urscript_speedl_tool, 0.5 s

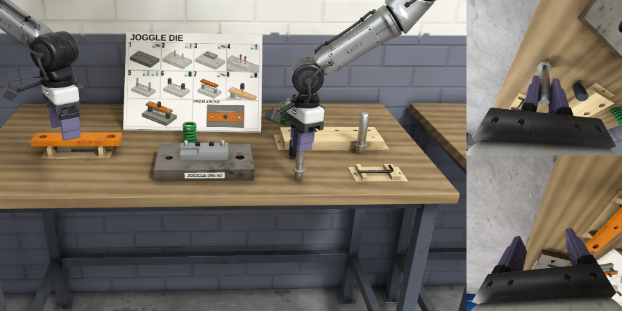R -369 461 1065, -1 100 0, -56 -1 83, 70. L 175 531 1149, 0 100 0, -42 0 91, 20. Base. Camera 636, 1 44 90, 100 -2 0

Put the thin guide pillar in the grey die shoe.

speedl(in_tool([0.000, 0.000, 0.000, 0.00, 0.00, 0.00]), a=5) # right
rq_move(65) # right
speedl(in_tool([0.110, 0.081, -0.120, 0.00, 0.00, 0.00]), a=5) # left
rq_move(255) # left
set_base([0.000, 0.000, 0.000])
